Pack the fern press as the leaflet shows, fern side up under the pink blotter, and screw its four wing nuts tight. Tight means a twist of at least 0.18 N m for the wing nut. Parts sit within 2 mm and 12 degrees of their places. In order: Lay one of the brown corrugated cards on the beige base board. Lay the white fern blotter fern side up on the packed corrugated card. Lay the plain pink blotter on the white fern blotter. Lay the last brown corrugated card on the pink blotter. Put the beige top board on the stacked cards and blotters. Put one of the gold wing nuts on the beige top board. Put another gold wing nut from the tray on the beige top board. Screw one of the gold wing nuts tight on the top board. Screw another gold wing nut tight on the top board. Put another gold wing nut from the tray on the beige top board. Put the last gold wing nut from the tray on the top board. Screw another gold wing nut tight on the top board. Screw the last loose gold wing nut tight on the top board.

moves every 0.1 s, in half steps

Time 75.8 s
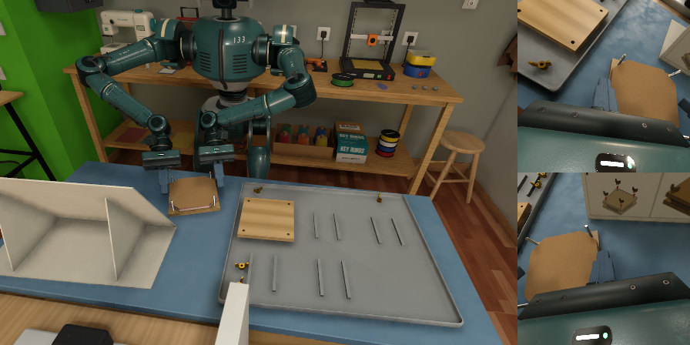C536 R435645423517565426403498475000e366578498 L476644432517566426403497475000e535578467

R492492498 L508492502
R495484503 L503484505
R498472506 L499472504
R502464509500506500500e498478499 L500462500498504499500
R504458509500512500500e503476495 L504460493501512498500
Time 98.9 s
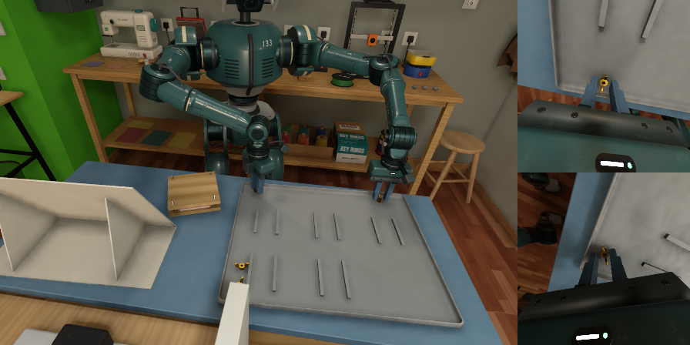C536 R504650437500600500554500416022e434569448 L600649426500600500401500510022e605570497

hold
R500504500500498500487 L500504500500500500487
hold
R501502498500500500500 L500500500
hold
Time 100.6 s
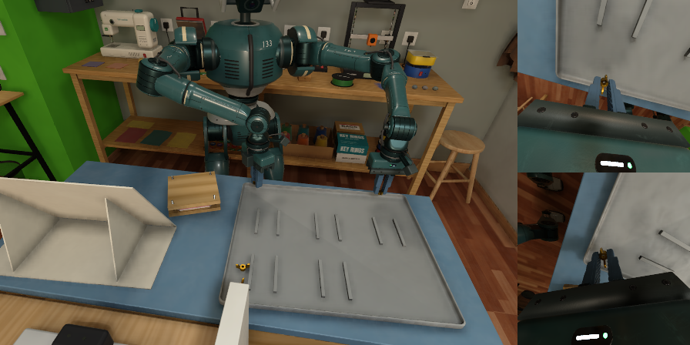C536 R504644437500600500558500419014e433565449 L596641426500600500400500499014e606566498

R484490498500476500500 L427474487500434500500
R482488497500474500500 L417472487500426500500
R482488497500472500500 L417474485500424500500e468476471
R482488497500472500500 L419484487500424500500e466480471
R483488495500472500500 L419492487500424500500e462482470
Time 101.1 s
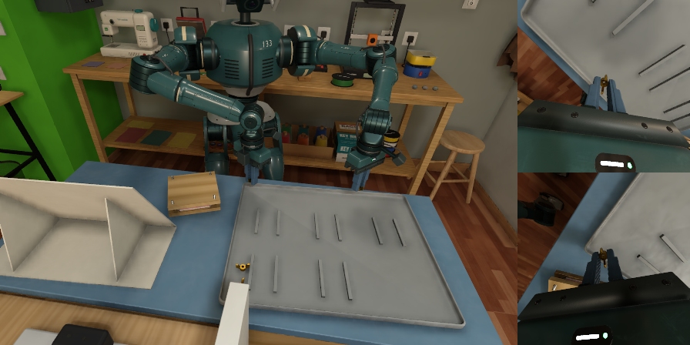C536 R499641436500600500575500434014e428563449 L576635422500600500420501440014e599561491

R485488496500472500500 L417500487500424500500e461492469
R484490498500472500500 L417500485498424499500e459494469
R484492498499472502500 L419500485498424499500e456494470
R482494497499472502500 L419500487498424499500
R482496497502474501500 L419500487499424502500
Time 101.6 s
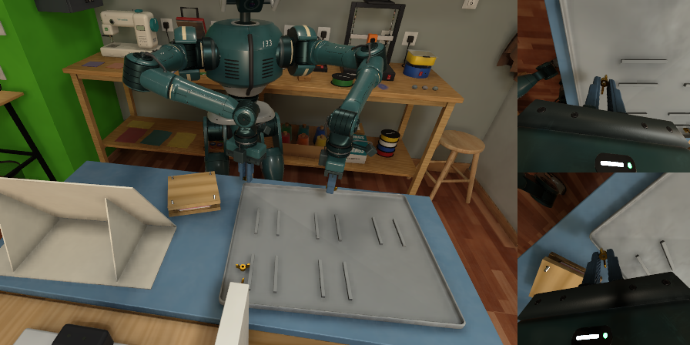C536 R495639435500600500590500456014e424562450 L555635419501600500476500403014e587559483

R482498497502474501500 L419500485499424502500
R482500497500474500500 L417500485500426500500
R482498497500474500500 L413500486498428499500
R480496497500478500500 L407500484498438499500
R480492497500482500500 L405502484498450499500
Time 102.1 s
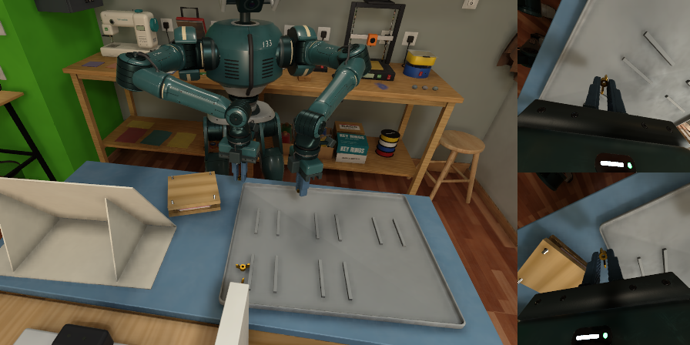C536 R490638434500600501597500477014e419562450 L532635415500600500538500408014e572559476

R482494497500488500500 L415502486500466500500
R486494498500492500500 L437502490500478500500
R492496498 L466500495499488502500
L488500499
hold
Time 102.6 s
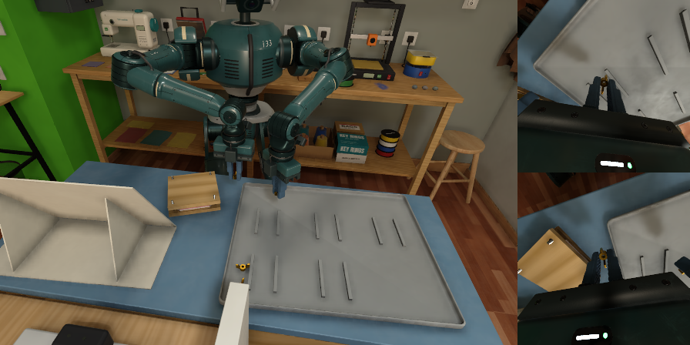C536 R487637434500600501599500484014e416562451 L518635413500600500555500416014e560561473

hold
hold
B499497500
B498492500
B497487501
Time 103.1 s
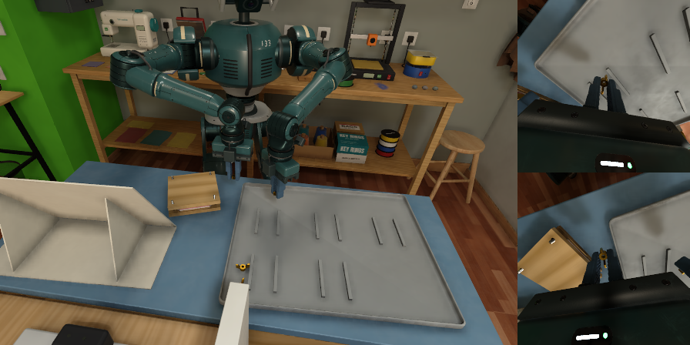C536 R486637434500600500599500483014e415562451 L517635413500600500555500416014e559561473

B496482502
B495477503
B494472503
B493469503
B493466503
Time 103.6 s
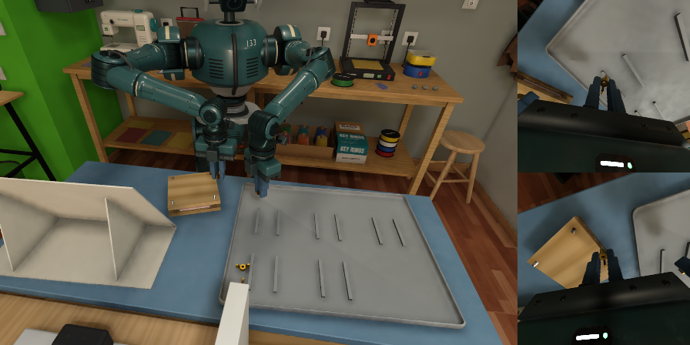C536 R474637434500600501599500484014e403562451 L506635414500600500555500417014e547561474

B493464503
B492462503
B491461504
B492462504
B492463504
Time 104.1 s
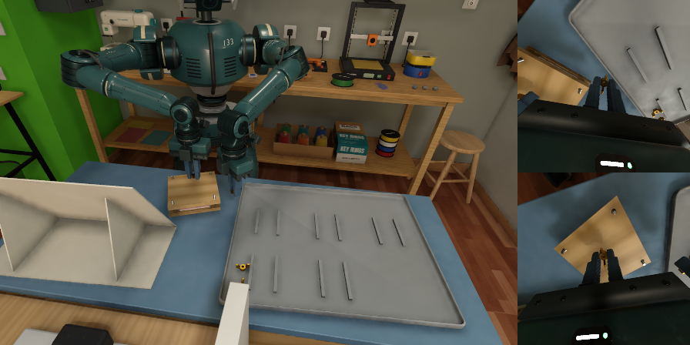C536 R454636434500600500599500486014e384562450 L486635414500600500557500418014e528561475

B493465503
B493467503
B494470503
B494474503
B495478502
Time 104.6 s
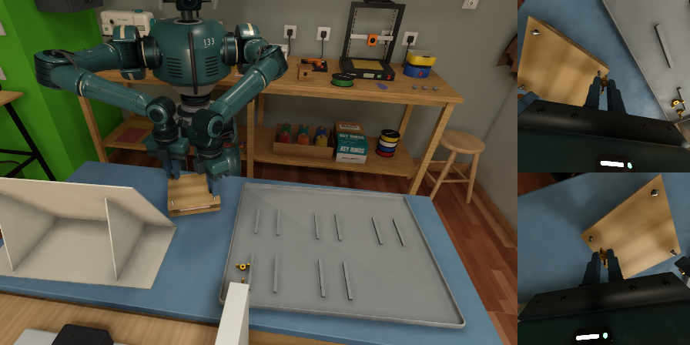C536 R440637434500600501599500487014e369562449 L472635414500600500557500418014e512561475

B496484501
B498488501
hold
hold
hold
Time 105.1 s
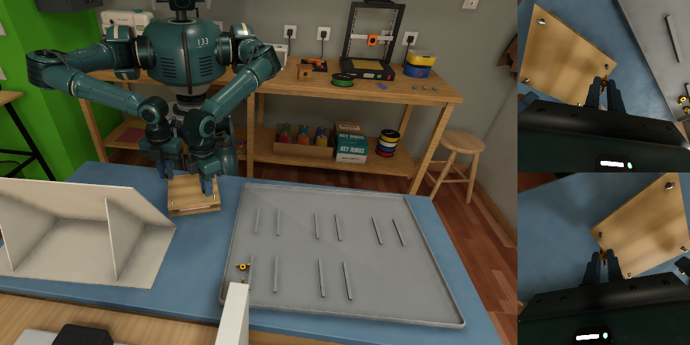C536 R435637434500600501599500487014e364562448 L467635414500600500558500418014e507561475

hold
hold
hold
hold
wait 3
R501504513 L507504504
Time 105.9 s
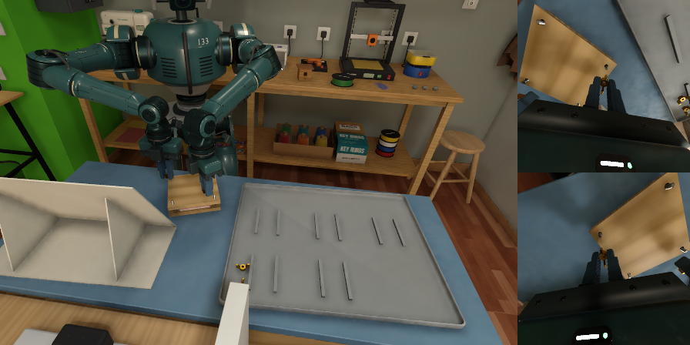C536 R436637434500600500599500487014e364562448 L467635414500600500558500418014e507561475

R503510528 L512510509
R503512536 L518512511
R504512532 L516512510
R503510519 L511510505
R502508509 L503508503
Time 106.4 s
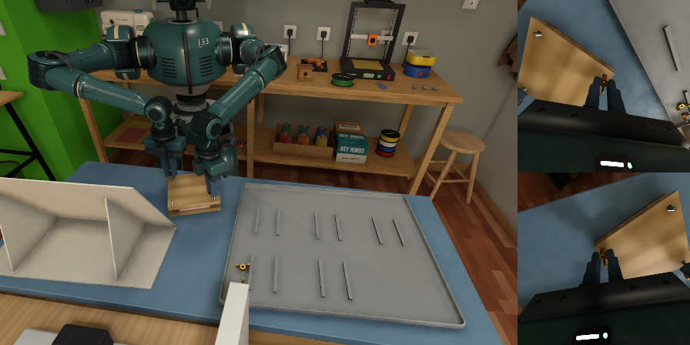C536 R436639441500600500599500487014e364562448 L471638416500600500558500418014e511561476

R499506502 L500508500
R500508500 L500508500
R500508500 L500508500
R500508500 L500506500
R500508500 L500508500
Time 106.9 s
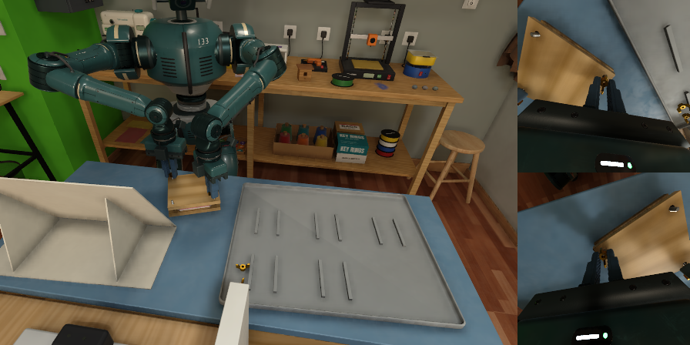C536 R436641441501600500599499487014e364563448 L471639416500600500558500418014e511562476

L500510500
R500504500
hold
hold
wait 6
R502502501 L498504499
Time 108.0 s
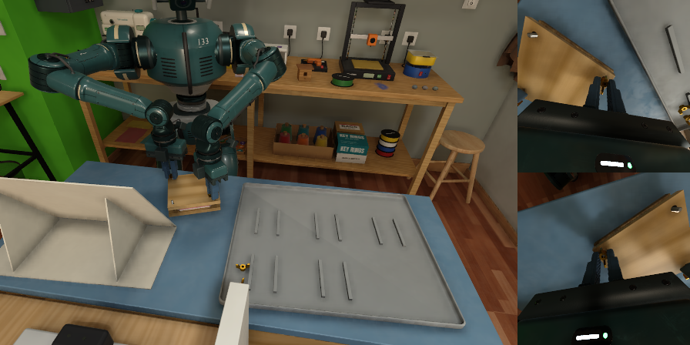C536 R436642441500600500599500487014e364564448 L471640416500600500558500418014e511562476

R500504500 L498506499500500500515
R500506500 L500506500500500500506
hold
hold
hold
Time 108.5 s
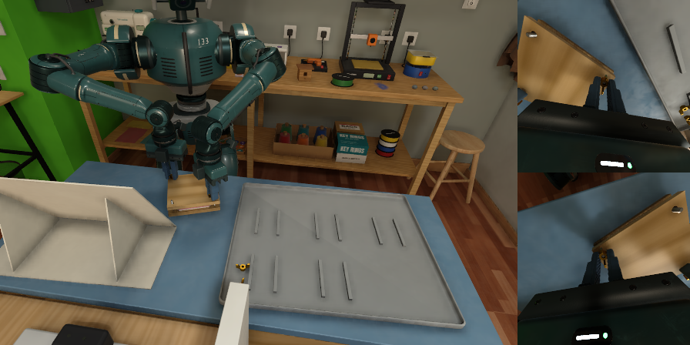C536 R436642441500600500599500487014e365564448 L471641416500600500558500418014e511563476

hold
R500502500500500500514 L500500500
R500502500500500500506 L501500502
R500500500 L503500503
L506498502
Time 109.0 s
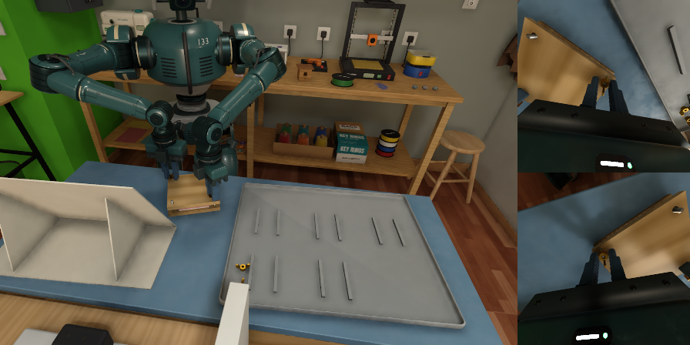C536 R437642441500600501599500487020e365564448 L471641417500600500558500418020e511563476

R500496500500500500491 L502496501500500500491
R500496500 L500496500
hold
hold
R500498500500506500500 L500498500500502500500
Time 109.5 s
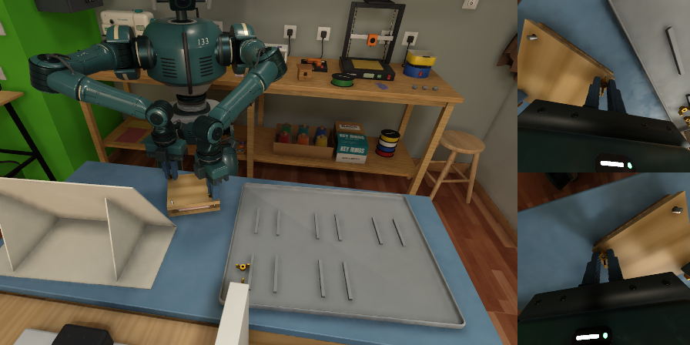C536 R436642441500600501599500487014e365564448 L471641417500600500558500418014e511562476

R500498500500540500500 L500498500500516500500
R500498500498576499500 L500498500500532500500
R502498501498596499500e500496500 L500498500500542500500
R502498501499600498500 L499500502500544500500
R502498499501602498500 L499500502500542500500
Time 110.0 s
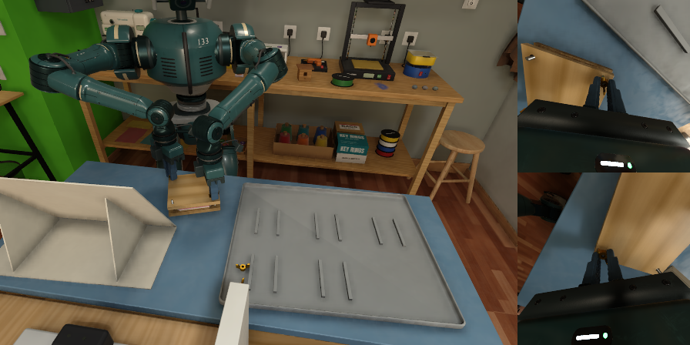C536 R436642441500600500566500425013e365564448 L472641417500600500530500405013e512563476

R501498498501600498500e502492501 L499500502500542500500
R501498498499600498500 L498500501502542501500
R502498499499600498500 L498500501502548501500
R502498499499608498500 L498500501502572501500
R502498499499614498500 L497500503502598501500
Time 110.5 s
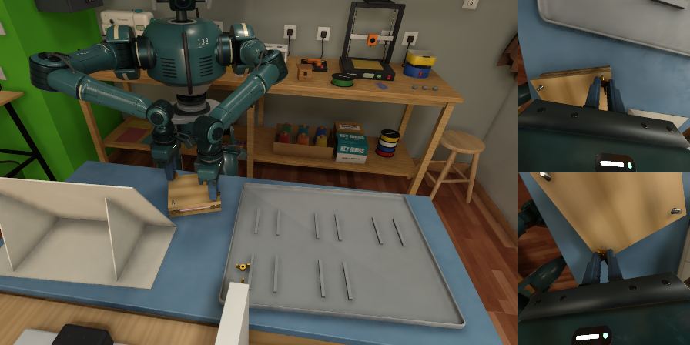C536 R436642441499600500480500402013e365563448 L472641416501600500480500402013e512564476

R502500499499616498500 L495500503502614501500
R501500498499618498500e502492501 L495500503502618501500
R501500498499616498500 L495500503501616502500
R501500498499616498500 L498500501501618502500
R501500498501618498500 L498500501502618501500
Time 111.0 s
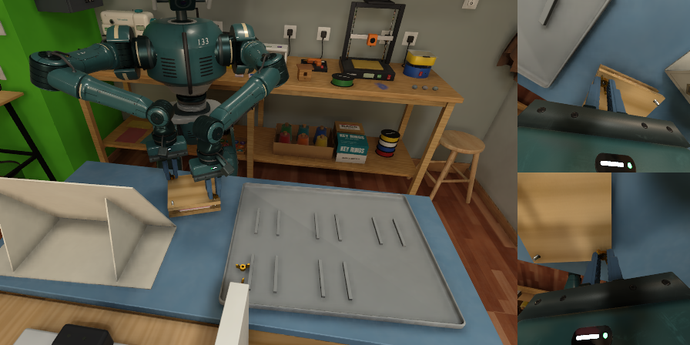C536 R437642441500600500406500467013e365562448 L472641417500600500405500468013e514567476

R501500498501616498500 L498500501500616500500
R500500500499618498500 L498500501500616500500
R500500500499618498500e502492501 L498500501502618501500
R500500500501616498500 L498500501502616501500
R500500500501616498500 L498500501502618501500
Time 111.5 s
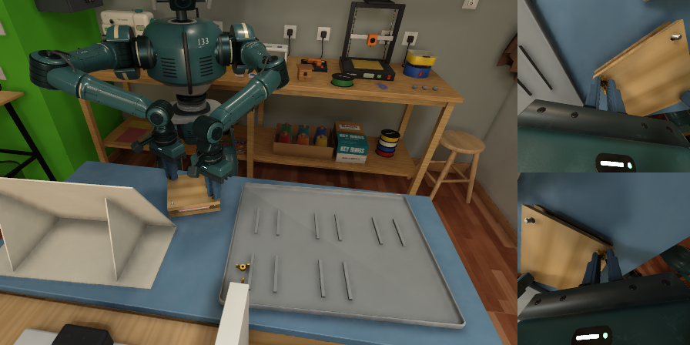C536 R437642441500600500418500557013e366562448 L472641417500600500418500557013e514569476

R500500500501616498500 L498500501502616501500
R500500500501606498539 L498500501502606501539
R500498500
R500496500500500500500 L500498500500500500500
R500496500499442502500e502492501 L502496501500442500500
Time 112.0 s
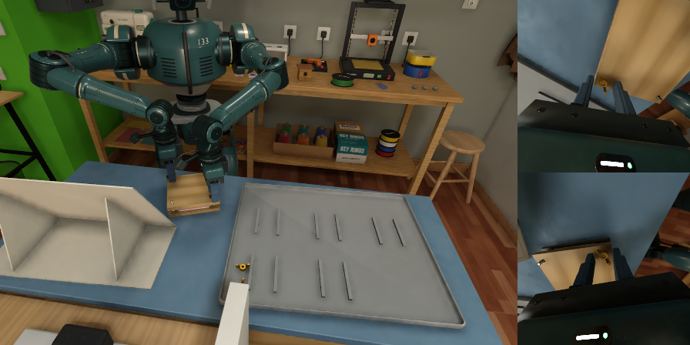C536 R437642441500600500463500593038e365562448 L471640417500600500463500593041e514570476

R500498500499404502500 L500496500500404500500e498488501
R500498500499384502500 L500498500498384499500
R498500499499380502500 L500500500498380499500
R498502499499378502500 L500502500500378500500
R500500500499376502500 L500500500500378500500
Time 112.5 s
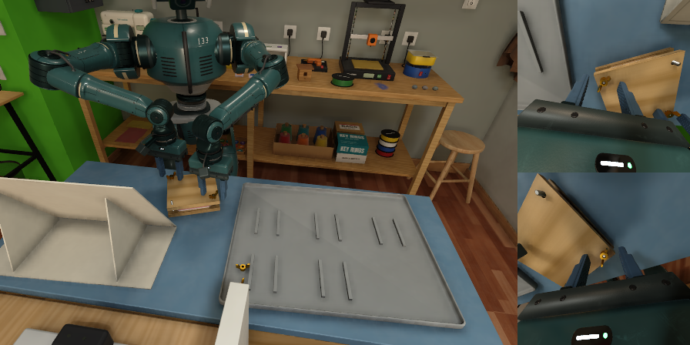C536 R436641441500600500401500516052e365562448 L471640417500600500401500516052e514568476

R500500500499378502500 L500500500498378499500
R500500500499378502500 L500500500498378499500e496488499
R500500500501378502500 L502500501500376500500
R500500500501378502500e500500500 L500498500500378500500
R500500500500378500500 L500500500498380499500
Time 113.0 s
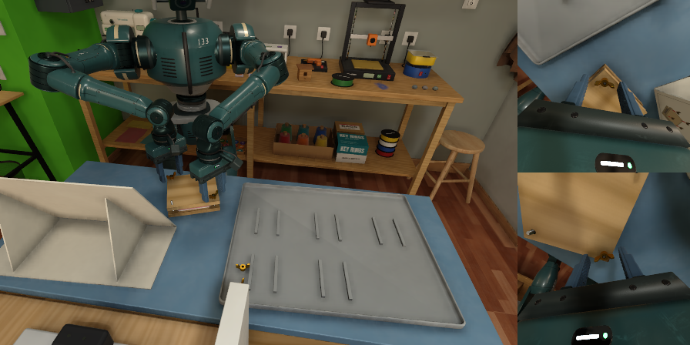C536 R436641441500600500441500420052e365563448 L471640417500600500441500420052e513566476

R500502500500376500500 L500502500498378499500
R500502500499380502500e500500500 L500502500500378500500
R500502500499386502500 L500502500500386500500
R502502501499426502500 L500502500500426500500
hold
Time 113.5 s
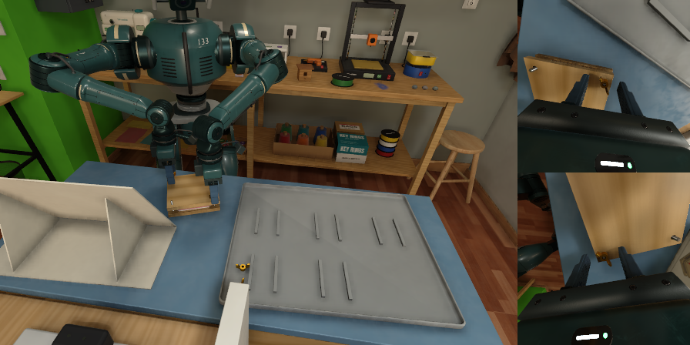C536 R437642441500600500522500402052e365564448 L472640417500600500521500402052e512564476

R500500500500496500500 L500500500
L500500500500500500500
hold
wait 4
L502500501
hold
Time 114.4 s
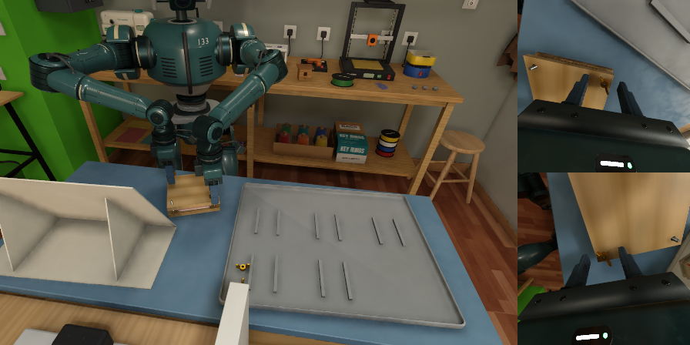C536 R437642441500600500523500403052e365564448 L472640417500600500524500403052e512564476

hold
hold
R500500500500500500460 L500500500500500500460
R500500500500500500460 L500500500500500500460
R500500500500500500464 L500500500500500500460
hold
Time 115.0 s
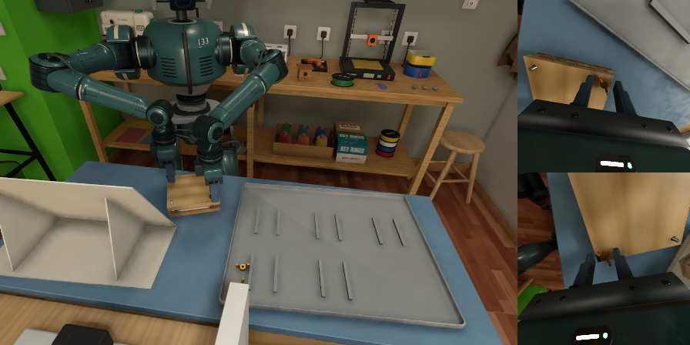C536 R437642441500600500523500403029e365564448 L472640417500600500524500403033e512564476

hold
hold
hold
hold
R500500500500508500500 L499502502500508500500
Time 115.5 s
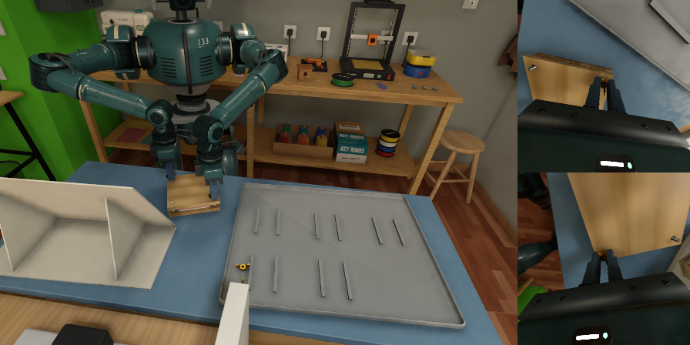C536 R436642441500600500523500403013e365564448 L472640417500600500523500403013e512564476

R500500500501550498500 L499502502500550500500
R500500500501594498500 L499502502500596500500
R500500500501620498500e502492501 L499502502502622501500
R500500500500626500500 L499502502502626501500
R500500500500626500500 L499502502502626501500
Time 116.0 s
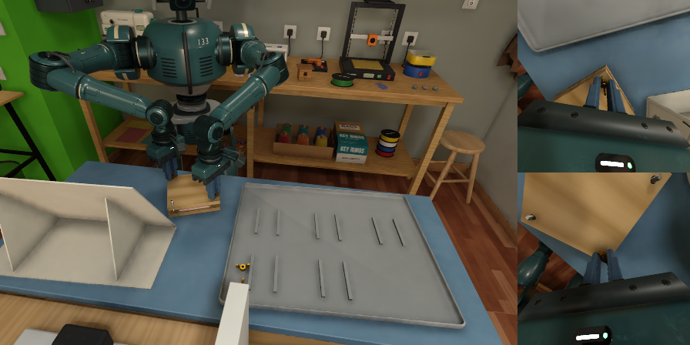C536 R436642441500600500439500421013e365563448 L472640417500600500439500421013e513566476

R500500500501626498500 L499502502502626501500
R500500500499626498500 L499502502502628501500e500504500
R502500501499624498500 L499502502500626500500
R502500501501626498500e506494500 L499502502500626500500
R502500501501628498500 L499502502502626501500
